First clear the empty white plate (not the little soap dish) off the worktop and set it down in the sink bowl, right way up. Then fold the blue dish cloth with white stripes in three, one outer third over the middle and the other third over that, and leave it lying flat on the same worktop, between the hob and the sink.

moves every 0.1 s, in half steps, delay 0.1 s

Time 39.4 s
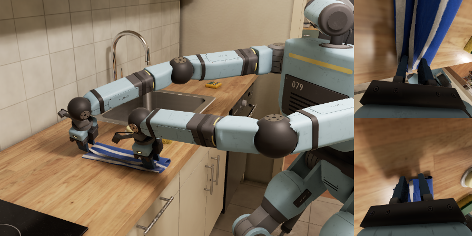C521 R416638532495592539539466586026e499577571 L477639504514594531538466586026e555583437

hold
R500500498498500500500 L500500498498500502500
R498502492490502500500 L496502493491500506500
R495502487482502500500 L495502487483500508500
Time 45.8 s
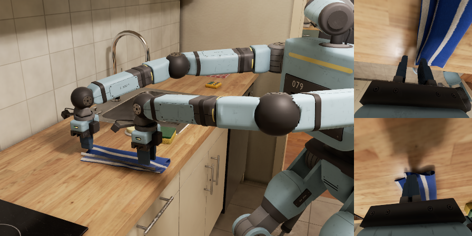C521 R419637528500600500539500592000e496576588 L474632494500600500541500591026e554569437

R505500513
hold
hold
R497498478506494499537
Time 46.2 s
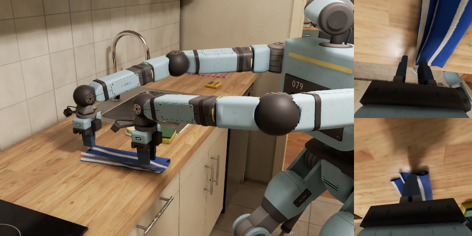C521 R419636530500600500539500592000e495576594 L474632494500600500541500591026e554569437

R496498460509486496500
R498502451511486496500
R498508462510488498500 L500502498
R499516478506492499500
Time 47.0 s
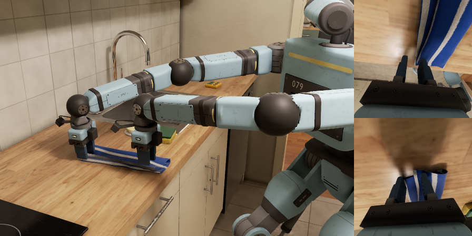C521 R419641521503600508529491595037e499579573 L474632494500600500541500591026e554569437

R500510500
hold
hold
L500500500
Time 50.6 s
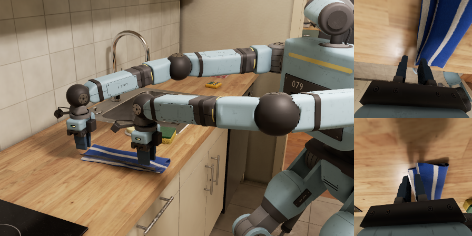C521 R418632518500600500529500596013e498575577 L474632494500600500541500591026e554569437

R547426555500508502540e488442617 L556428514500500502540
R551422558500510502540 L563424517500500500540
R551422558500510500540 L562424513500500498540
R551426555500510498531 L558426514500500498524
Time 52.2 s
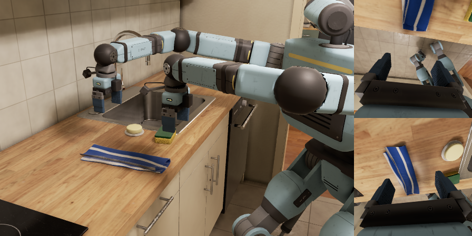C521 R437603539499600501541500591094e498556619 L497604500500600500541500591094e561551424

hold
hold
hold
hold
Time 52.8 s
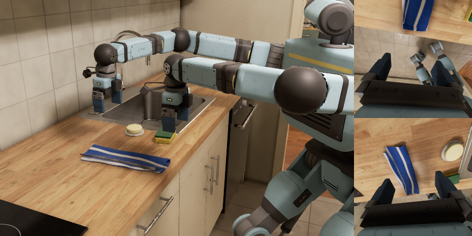C521 R437603539498600501541500591094e498556619 L497603500500600500541500591094e561551424

done
